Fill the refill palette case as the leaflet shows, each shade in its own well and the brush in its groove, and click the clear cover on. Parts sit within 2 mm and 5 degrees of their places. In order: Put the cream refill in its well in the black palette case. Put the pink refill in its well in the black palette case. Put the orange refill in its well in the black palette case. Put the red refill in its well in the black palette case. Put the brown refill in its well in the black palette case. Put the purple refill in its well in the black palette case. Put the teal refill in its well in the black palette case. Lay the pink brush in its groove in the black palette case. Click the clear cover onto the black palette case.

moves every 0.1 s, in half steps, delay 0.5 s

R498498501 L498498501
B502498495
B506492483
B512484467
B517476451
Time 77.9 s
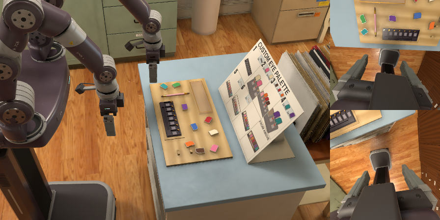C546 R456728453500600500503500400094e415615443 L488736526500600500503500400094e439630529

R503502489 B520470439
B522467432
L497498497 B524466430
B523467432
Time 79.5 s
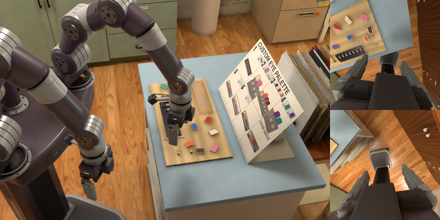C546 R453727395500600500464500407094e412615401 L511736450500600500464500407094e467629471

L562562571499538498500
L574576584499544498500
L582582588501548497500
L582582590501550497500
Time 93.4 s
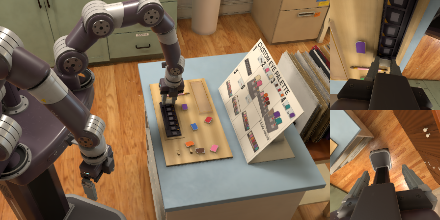C546 R454728395500600500464500407094e412615401 L503779528488599513402491483033e485658513

L504500492494500495500
L502500493491500490500
L502502493488500487500
L502504493486500488500
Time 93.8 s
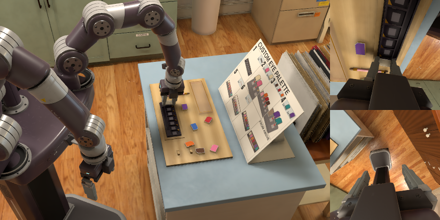C546 R454728395500600500464500407094e412615401 L504780528488598513402490482033e486659513

L500504494486500488500
L499506496488500489500
L497506499494500494500
L496506499
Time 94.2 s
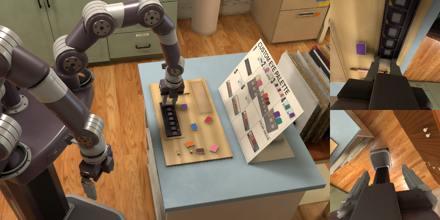C546 R453727395500600500464500407094e412615401 L504780528492599509402493483033e485658515

hold
hold
hold
L495502497500500500515
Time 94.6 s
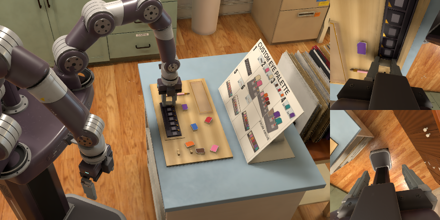C546 R453727395500600500464500407094e412615401 L504781528499600501401499483033e484657519

L495502497500500500509
hold
L500502500
hold
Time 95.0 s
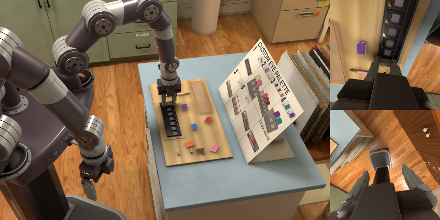C546 R454728395500600500464500407094e412615401 L504781528500600500401500483033e484657520

hold
L498488501
L499472498
L503462491500496500500
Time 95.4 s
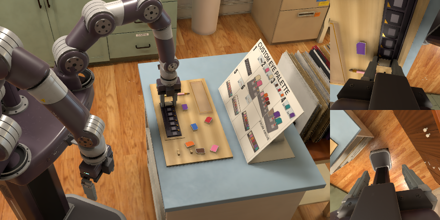C546 R454728395500600500464500407094e412615401 L504781528500600500401500483042e484657520

L511462480500490500500
L527474460500482500500
L542488439500474500500
L555498422500464500500
L564498409500458500500
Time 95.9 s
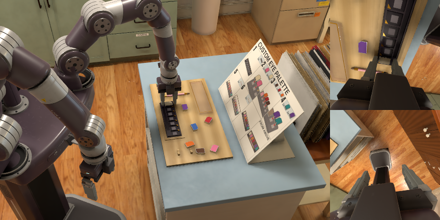C546 R454728395500600500464500407094e412615401 L504777527500600500402500482042e483654519

L570498403499456498500
L570498401499456498500
L570498401497456499500
L572498400497454499500
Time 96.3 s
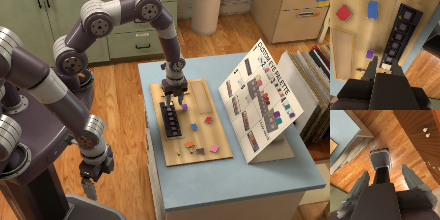C546 R454728395500600500464500407094e412615401 L513774516500600501407500464042e486652509

L572498400497454499500
L570496401497456499500
L561498412499462498500
L551500428499468498500
